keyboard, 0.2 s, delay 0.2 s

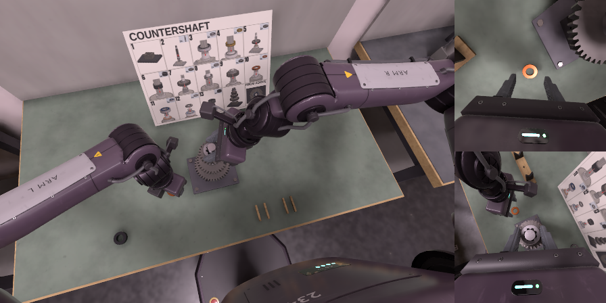R -17 521 201, -50 86 4, 9 0 100, 41. L -138 673 136, 1 100 0, 92 -1 -39, 59. Base. Camera 1577, 4 94 35, 100 -5 0

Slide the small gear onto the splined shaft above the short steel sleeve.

R> f1 x39
